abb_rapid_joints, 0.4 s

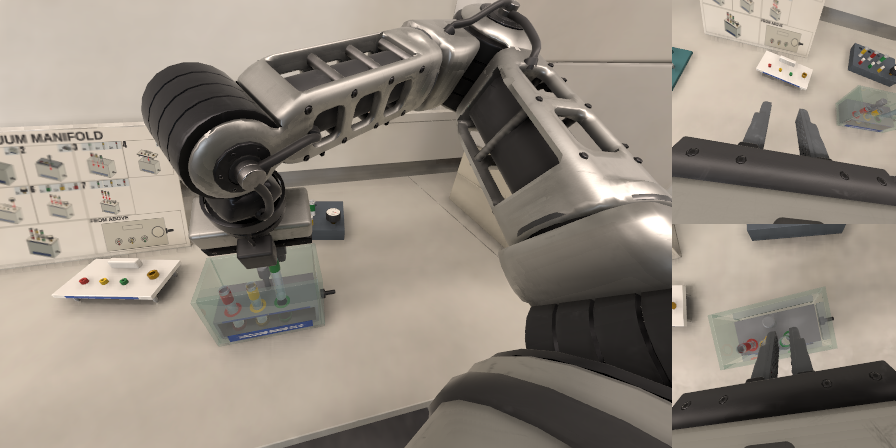R joints 121 32 -97 130 -87 94 120, 356 -111 169, 41 -18 -90, -40 -91 0, 15. L joints 94 93 -58 139 -84 66 27, 373 254 260, 71 -34 -62, -43 -90 0, 32. Torso joints 405. Base. Head -35 36. Camera 111 -51 393, 66 -47 -59, -58 -82 0
T_ROB_R: MoveAbsJ [120.9,31.6,-96.9,130.1,-86.6,93.8,119.7], vmax, fine, tool0;
T_ROB_R: g_MoveTo 14.7;
T_ROB_L: MoveAbsJ [94.1,93.0,-58.2,139.4,-84.4,65.7,27.3], vmax, fine, tool0;
T_ROB_L: g_MoveTo 32.0;
Set_torso [404.9];
Set_base [0.0,0.0,0.0];
Set_head [-35.4,36.2];

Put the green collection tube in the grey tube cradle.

T_ROB_R: MoveAbsJ [116.1,30.6,-101.1,132.5,-93.7,91.3,123.8], vmax, fine, tool0;
T_ROB_R: g_MoveTo 0.0;
